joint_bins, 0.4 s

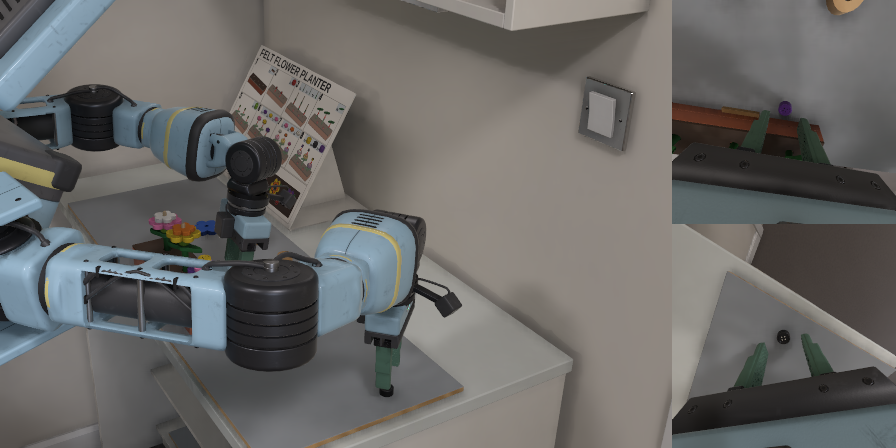R joints 130 66 -108 94 -87 81 -96, 516 -434 53, 0 0 -100, -84 -55 0, 48. L joints 119 -6 -95 64 100 -91 56, 498 -78 54, -19 4 -98, -22 -97 0, 40. Torso joints 362. Base. Camera -214 -1161 784, 59 68 -44, 76 -65 1

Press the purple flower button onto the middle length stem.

128 128 128 128 128 128 128 110 126 128 127 128 126 129 128 92 128 128 128 128
